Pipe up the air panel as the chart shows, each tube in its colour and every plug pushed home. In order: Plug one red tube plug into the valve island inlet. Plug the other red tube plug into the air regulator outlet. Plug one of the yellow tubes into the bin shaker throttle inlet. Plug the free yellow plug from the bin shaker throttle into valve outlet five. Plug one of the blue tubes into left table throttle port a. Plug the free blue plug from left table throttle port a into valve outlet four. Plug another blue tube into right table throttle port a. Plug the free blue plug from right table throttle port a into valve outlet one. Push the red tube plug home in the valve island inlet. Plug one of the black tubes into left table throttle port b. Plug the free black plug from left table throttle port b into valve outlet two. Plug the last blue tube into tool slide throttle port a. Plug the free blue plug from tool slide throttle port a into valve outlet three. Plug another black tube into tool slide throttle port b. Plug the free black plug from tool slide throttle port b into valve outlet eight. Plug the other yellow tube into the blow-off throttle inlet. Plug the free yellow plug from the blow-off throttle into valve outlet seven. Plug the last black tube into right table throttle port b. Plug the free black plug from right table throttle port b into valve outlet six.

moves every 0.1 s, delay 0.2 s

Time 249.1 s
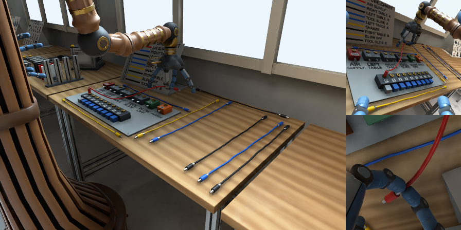C527 R500605547500600500535501594000t500491665i621500675m500510665r379500674e435534467 L337564544598498518504405468196t500610679i610500679m500391679r391500679e287495455

R498492499
R499496499
hold
hold
hold
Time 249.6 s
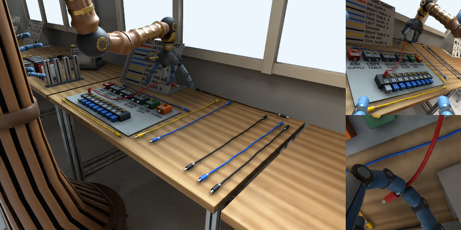C527 R498600547500600499535501594000t500491665i621500675m500510665r379500674e434534466 L337564544598498518504405468196t500610679i610500679m500391679r391500679e287495455

hold
Rt500505496m500492494
Ri502500499m500493495r498500499
Rt500504496i505500498r495500498
Rt500504497i507500496m500494496r493500497
Ri507500496r493500496
Ri506500496r495500496
Ri505500496r495500496
Rt500504497i505500497r495500497
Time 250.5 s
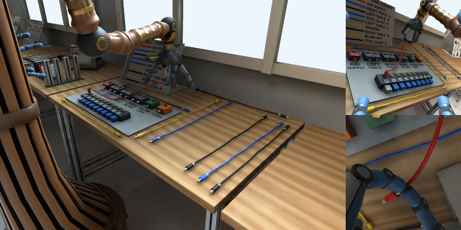C527 R498600547499600499535501594000t500491665i627500671m500510665r372500671e434534466 L337564544598498518504405468196t500610679i610500679m500391679r391500679e287495455

Ri504500497r496500497
Ri503500498r497500498
Ri502500499
Ri502500499r498500499
hold
Rm500495496
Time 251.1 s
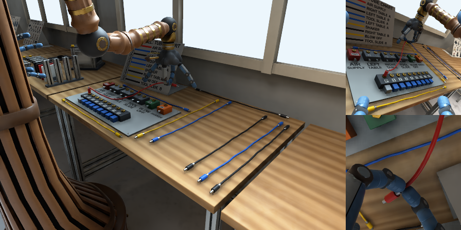C527 R498600547499600499535501594000t500491665i636500666m500510665r365500666e434534466 L337564544598498518504405468196t500610679i610500679m500391679r391500679e287495455

R501500499m500493495
R502504499t500506496i497500502m500492494r504500503
R504510499i495500503r507500504
R506515499i494500504r508500505
R508518499i493500505r507500504
R507518499i492500505m500491494r507500504
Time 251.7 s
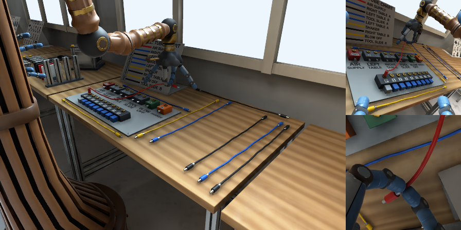C527 R499603547499600499535501594000t500491665i634500667m500510665r367500668e435534466 L337564544598498518504405468196t500610679i610500679m500391679r391500679e287495455

R505517498i494500503r506500504
R503516498i498500501r505500503
R503515499i498500501
R502513499i497500501
R502512500
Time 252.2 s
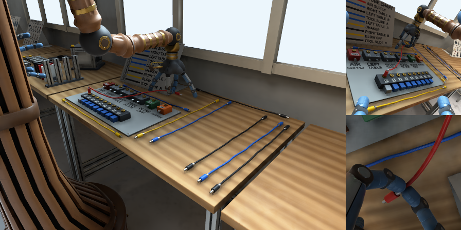C527 R502613547499600499535501594000t500491665i624500673m500510665r377500674e436533468 L337564544598498518504405468196t500610679i610500679m500391679r391500679e287495455

R501512500
R501511500
R500508499
R500505500
hold
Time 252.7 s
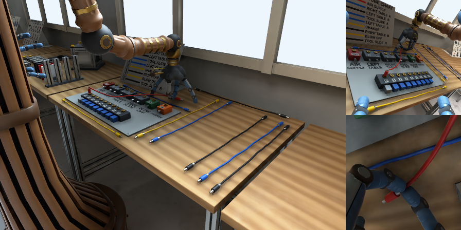C527 R503620547499600499535501594000t500491665i621500674m500510665r378500674e437532470 L337564544598498518504405468196t500610679i610500679m500391679r391500679e287495455

R500500499
hold
hold
Rm500492494
Rt500502496i506500497m500495495r494500497
Rt500496498i514500492m500502497r484500490
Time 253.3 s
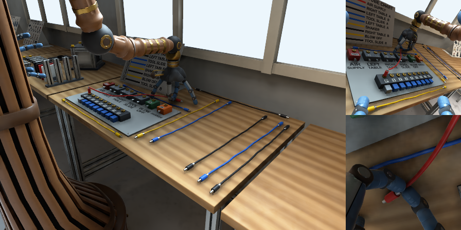C527 R503621547499600499535501594000t500491665i621500674m500510665r378500674e437532470 L337564544598498518504405468196t500610679i610500679m500391679r391500679e287495455

Rt500492498i521500486m500507498r479500486
Rt500492499i519500487m500508499r481500486
hold
Rt500498500i506500495m500503500
hold
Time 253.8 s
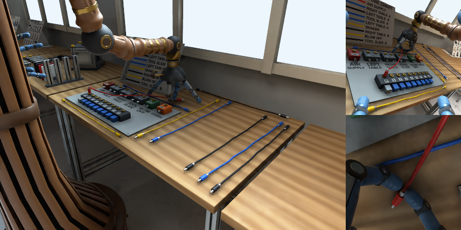C527 R503621547499600499535501594014t500483663i642500661m500516663r357500660e437532470 L337564544598498518504405468196t500610679i610500679m500391679r391500679e287495455

hold
R500500500
hold
R500500499
R500501498
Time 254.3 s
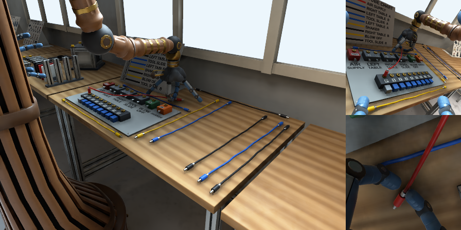C527 R503621547499600499535501594016t500482663i646500658m500518663r354500658e437532470 L337564544598498518504405468196t500610679i610500679m500391679r391500679e287495455

hold
R500502499
R499503500
R499503500
R499502499
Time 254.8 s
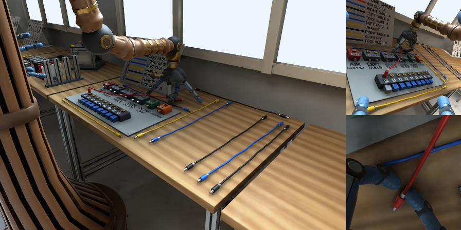C527 R503622547499600499535501594016t500482663i646500658m500518663r354500658e437532470 L337564544598498518504405468196t500610679i610500679m500391679r391500679e287495455

R499501499
hold
hold
hold
R500500499
hold
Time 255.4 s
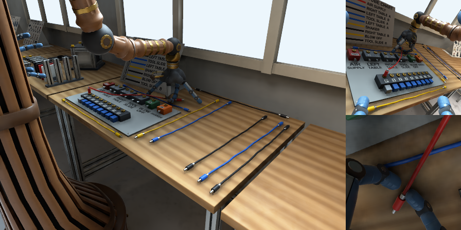C527 R503623547499600499535501594016t500482663i646500658m500518663r354500658e437532470 L337564544598498518504405468196t500610679i610500679m500391679r391500679e287495455

R501500500
R502501500
hold
hold
hold
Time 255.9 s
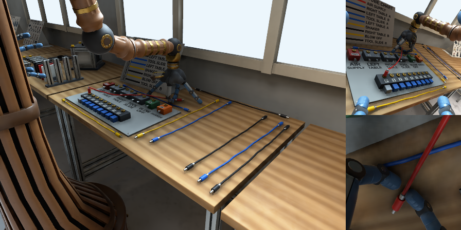C527 R503624547499600499535501594016t500482663i646500658m500518662r354500658e438532470 L337564544598498518504405468196t500610679i610500679m500391679r391500679e287495455

Rt500505500m500496500
hold
Rt500505500m500495500
Rt500505500m500495500
Rt500505500m500495500
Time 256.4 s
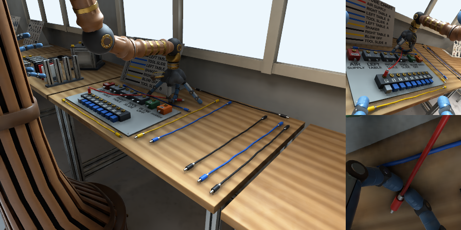C527 R503624547499600499535501594009t500486663i646500658m500515663r354500658e438532470 L337564544598498518504405468196t500610679i610500679m500391679r391500679e287495455

Rt500505500m500495500
Rt500506499m500494499
Rt500502498m500498498
Rt500504496i498500502m501494495r501500501
Rt500506495i493500506m501491494r505500504
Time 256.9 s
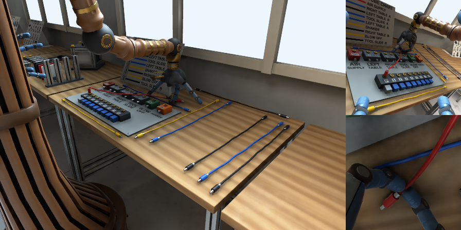C527 R503624547499600499535501594002t500490665i646500658m499512665r354500658e438532470 L337564544598498518504405468196t500610679i610500679m500391679r391500679e287495455

Rr509500507
Ri492500506r508500507
R500498499i492500506r508500506
R499497499i492500506r508500506
R499496499i492500505r507500505
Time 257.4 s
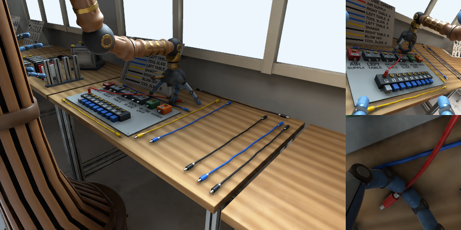C527 R503624547499600499535501594001t500490664i638500664m499511664r362500664e438532470 L337564544598498518504405468196t500610679i610500679m500391679r391500679e287495455

R500494500i492500505r506500504
R500492500i493500504r504500503
R500492500i492500504r503500502
R499491499
R499491499r499500499
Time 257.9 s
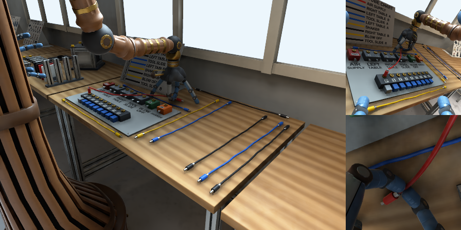C527 R503621547499600499535501594001t500490664i627500672m499511664r371500671e437532470 L337564544598498518504405468196t500610679i610500679m500391679r391500679e287495455

R498490499i498500501r499500499
R498489500r501500500
R497488499r502500501
R497487499r503500502
R496487499r504500502
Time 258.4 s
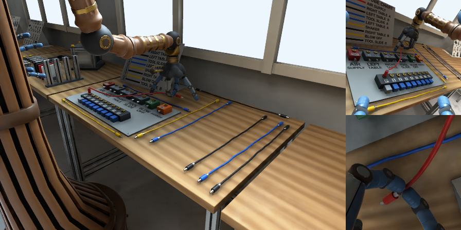C527 R502616547499600499535501594001t500490664i621500674m499511664r373500671e437533469 L337564544598498518504405468196t500610679i610500679m500391679r391500679e287495455

R496486499
R496486499r502500501
R496487499r502500501
R496489499r502500501
R497491500
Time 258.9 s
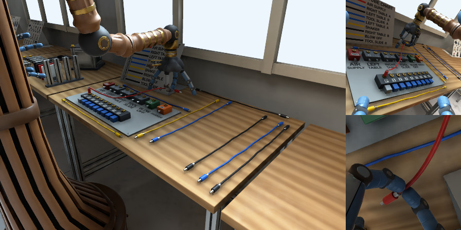C527 R500608547500600500535501594001t500490664i621500674m499511664r377500674e436533467 L337564544598498518504405468196t500610679i610500679m500391679r391500679e287495455

R498494501
R499497500
hold
hold
hold
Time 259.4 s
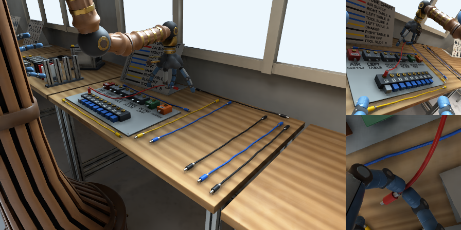C527 R499605547500600499535501594001t500490664i621500674m499511664r379500675e435534466 L337564544598498518504405468196t500610679i610500679m500391679r391500679e287495455

hold
hold
hold
hold
hold
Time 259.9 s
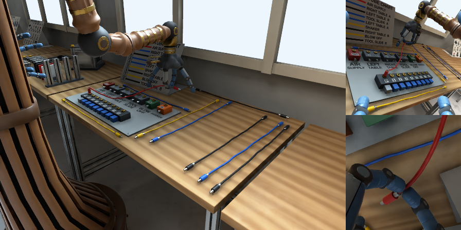C527 R499605547499600499535501594001t500490664i621500674m499511664r379500675e435534466 L337564544598498518504405468196t500610679i610500679m500391679r391500679e287495455

hold
hold
hold
hold
hold
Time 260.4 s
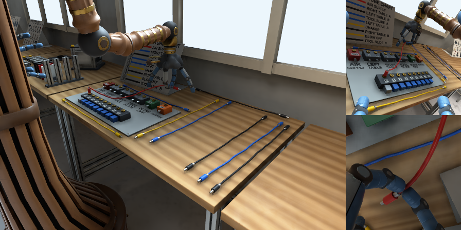C527 R499605547499600499535501594001t500490664i621500674m499511664r379500675e435534467 L337564544598498518504405468196t500610679i610500679m500391679r391500679e287495455

hold
R502504499
R504509499
R506513499
R507516498
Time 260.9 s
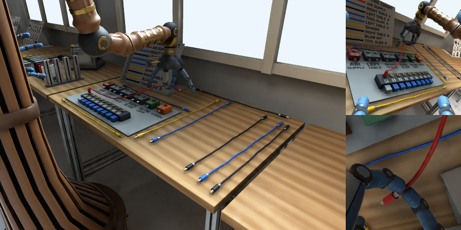C527 R500607547499600499535501594001t500490664i621500674m499511664r379500675e435533467 L337564544598498518504405468196t500610679i610500679m500391679r391500679e287495455

R505516498
R504514499e498499504
R502512499
R501511500
R501511499
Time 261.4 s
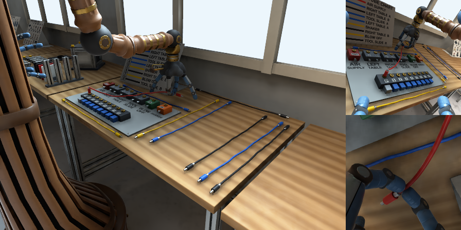C527 R503615547499600499535501594001t500490664i621500674m499511664r379500675e436533469 L337564544598498518504405468196t500610679i610500679m500391679r391500679e287495455

R501510500
R501510499
R501509499
R501506499
R501503499
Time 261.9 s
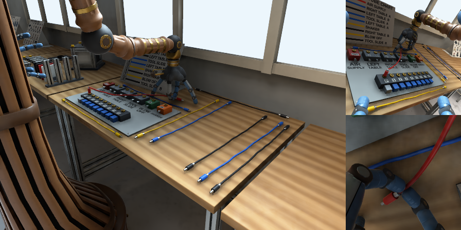C527 R503621547499600499535501594001t500490664i621500674m499511664r379500675e437532470 L337564544598498518504405468196t500610679i610500679m500391679r391500679e287495455

hold
hold
hold
R500501499
hold
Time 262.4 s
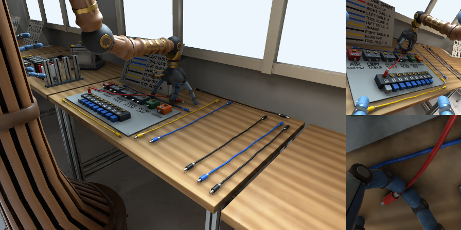C527 R504622547499600499535501594001t500490664i622500674m499511664r379500675e437532471 L337564543598498518504405468196t500610679i610500679m500391679r391500679e287495455

hold
Rt500503497i503500498m501495496r495500497
Rt500499497i516500491m501500497r494500497
Rt500495498i514500492m501503498r484500490
Ri519500486m501504499
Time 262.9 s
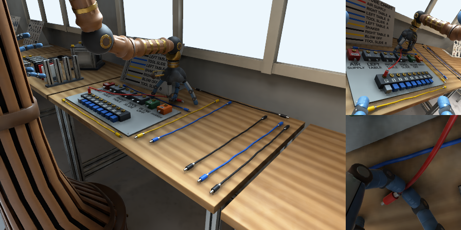C527 R504622547499600499535501594002t500490664i623500673m499511664r377500673e437532471 L337564544598498518504405468196t500610679i610500679m500391679r391500679e287495455

Rt500496500i512500490r484500488
Rt500498500i510500492r488500490
Rt500500501
Rt500501500
hold
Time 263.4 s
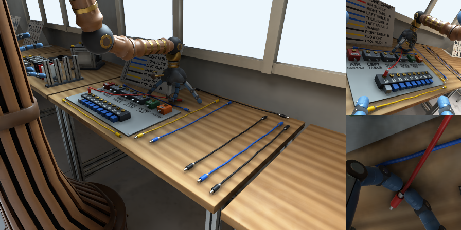C527 R504622547499600499535501594011t500485663i646500658m500515663r357500660e437532471 L337564544598498518504405468196t500610679i610500679m500391679r391500679e287495455

hold
hold
R498500499t500498500m500501500
R497500500
R496500500
R496501500m500501500
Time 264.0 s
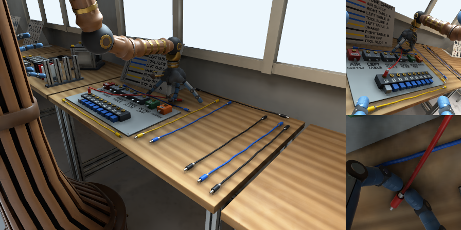C527 R503622547499600499535501594011t500485663i646500657m500516663r354500657e437532471 L337564544598498518504405468196t500610679i610500679m500391679r391500679e287495455

R497502500
R498501500
R498501500
R498502500
hold
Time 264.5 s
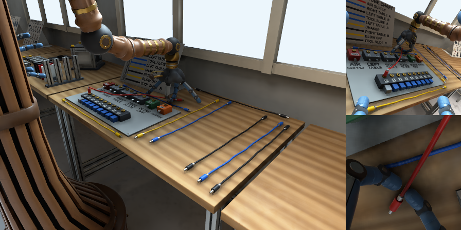C527 R502623548499600499535501594014t500483663i646500657m500517663r354500657e437532470 L337564544598498518504405468196t500610679i610500679m500391679r391500679e287495455

R499500499
hold
hold
hold
hold
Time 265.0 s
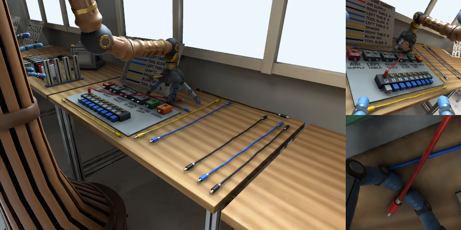C527 R501624548499600499535501594014t500483663i646500657m500517663r354500657e436532470 L337564544598498518504405468196t500610679i610500679m500391679r391500679e287495455

Rt500505500m500495500
hold
Rt500505500m500495500
Rt500505500m500494500
Rt500505499m500494499
Rt500506499m500493499
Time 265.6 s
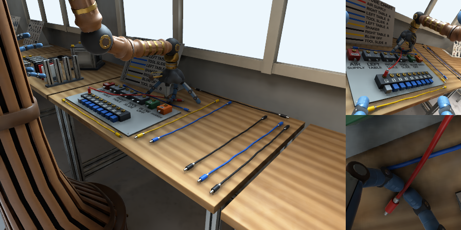C527 R501624548499600499535501594006t500488663i646500657m500513664r354500657e436532470 L337564544598498518504405468196t500610679i610500679m500391679r391500679e287495455

Rt500502498m500496497
R501500500t500505496i497500502m500493495r504500504
R501500500t500506495i493500506m500491493r507500506
R501499500i493500506r508500506
R501498500i492500506r508500506
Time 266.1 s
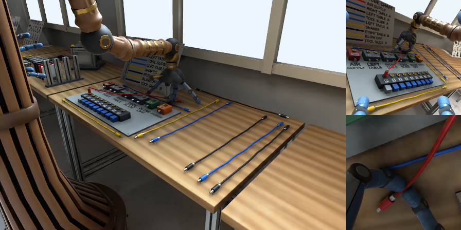C527 R501624548499600499535501594002t500489665i646500658m500511665r354500657e436532470 L337564544598498518504405468196t500610679i610500679m500391679r391500679e287495455

Ri492500506r508500506
Ri492500506r508500505
Ri492500505r508500505
Ri492500505r508500505
Rr507500504
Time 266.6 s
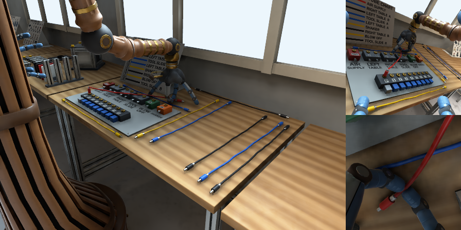C527 R502624548499600499535501594002t500490664i634500667m500511665r366500667e437532471 L337564544598498518504405468196t500610679i610500679m500391679r391500679e287495455

Ri492500505r507500504
Rr507500504
R500502499
hold
Rr506501504
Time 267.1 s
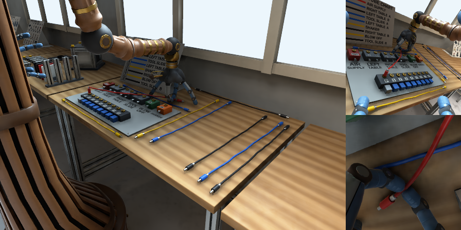C527 R502623548499600499535501594002t500490664i629500670m500511665r372500670e437532471 L337564543598498518504405468196t500610679i610500679m500391679r391500679e287495455

hold
Rr507501504
hold
hold
R500501499
R500499499
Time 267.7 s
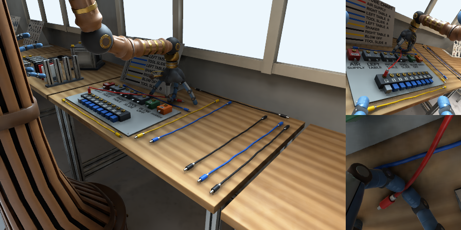C527 R502623548500600499535501594002t500490664i629500670m500511665r373500671e437532471 L337564543598498518504405468196t500610679i610500679m500391679r391500679e287495455

R500496499
R500493499r504500502
R500491499
R499489500i498500501
R498489500
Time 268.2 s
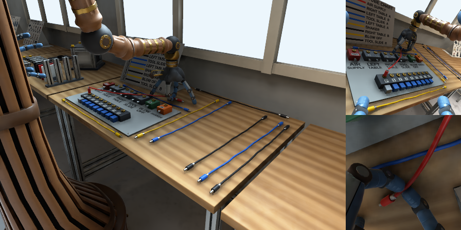C527 R502621548499600499535501594002t500490664i624500673m500511665r378500674e436532470 L337564544598498518504405468196t500610679i610500679m500391679r391500679e287495455

R498488500
R498486499
R497485500i499500500
R497485500
R497485500
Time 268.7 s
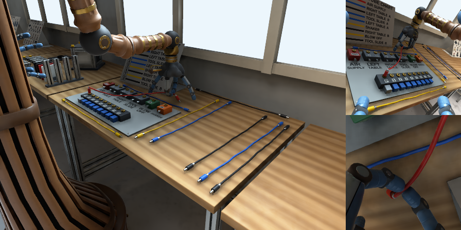C527 R501615548500600499535501594002t500490664i622500674m500511665r379500674e436533469 L337564544598498518504405468196t500610679i610500679m500391679r391500679e287495455

R497485499
R497486499
R497489499
R497492499
R499495499
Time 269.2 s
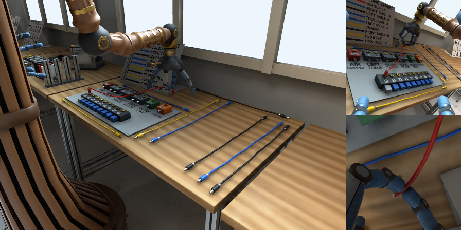C527 R499607548500600500535501594002t500490664i621500674m500511665r379500674e435533468 L337564544598498518504405468196t500610679i610500679m500391679r391500679e287495455

hold
hold
hold
hold
hold
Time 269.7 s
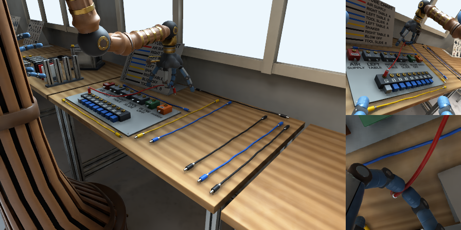C527 R499605548499600499535501594002t500490664i621500674m500511665r379500674e435533467 L337564544598498518504405468196t500610679i610500679m500391679r391500679e287495455

hold
hold
hold
hold
hold
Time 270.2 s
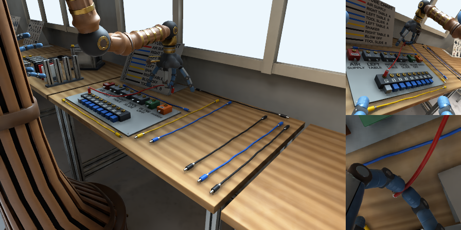C527 R499605548499600499535501594002t500490664i621500674m500511665r379500674e435533467 L337564544598498518504405468196t500610679i610500679m500391679r391500679e287495455

hold
hold
hold
hold
hold
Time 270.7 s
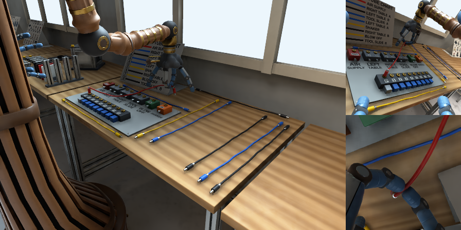C527 R499605548499600499535501594002t500490664i621500674m500511665r379500674e435533467 L337564544598498518504405468196t500610679i610500679m500391679r391500679e287495455

hold
hold
hold
hold
hold
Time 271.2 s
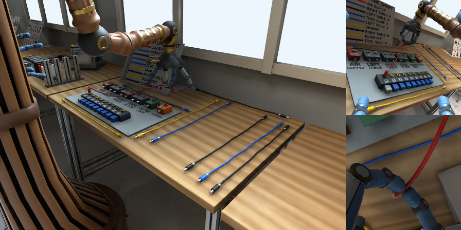C527 R499605548499600499535501594002t500490664i621500674m500511665r379500674e435533467 L337564544598498518504405468196t500610679i610500679m500391679r391500679e287495455

hold
hold
hold
hold
hold
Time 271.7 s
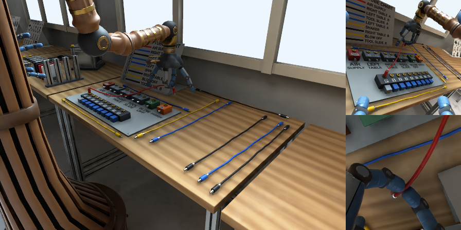C527 R499605548499600499535501594002t500490664i621500674m500511665r379500674e435533467 L337564544598498518504405468196t500610679i610500679m500391679r391500679e287495455

hold
hold
hold
hold
hold
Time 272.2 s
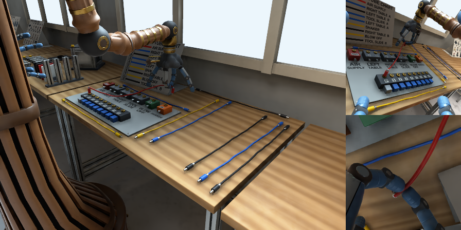C527 R499605548499600499535501594002t500490664i621500674m500511665r379500674e435533467 L337564544598498518504405468196t500610679i610500679m500391679r391500679e287495455

hold
hold
hold
hold
hold
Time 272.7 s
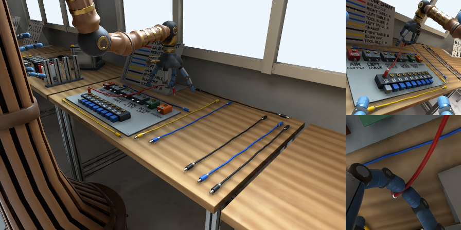C527 R499605548499600499535501594002t500490664i621500674m500511665r379500674e435533467 L337564544598498518504405468196t500610679i610500679m500391679r391500679e287495455

hold
hold
hold
hold
hold
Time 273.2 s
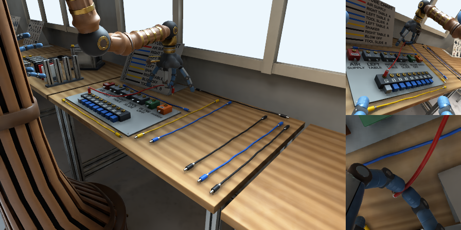C527 R499605548499600499535501594002t500490664i621500674m500511665r379500674e435533467 L337564544598498518504405468196t500610679i610500679m500391679r391500679e287495455

hold
hold
hold
hold
hold
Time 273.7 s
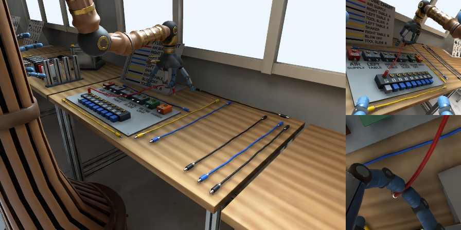C527 R499605548499600499535501594002t500490664i621500674m500511665r379500674e435533467 L337564544598498518504405468196t500610679i610500679m500391679r391500679e287495455

hold
hold
hold
hold
hold
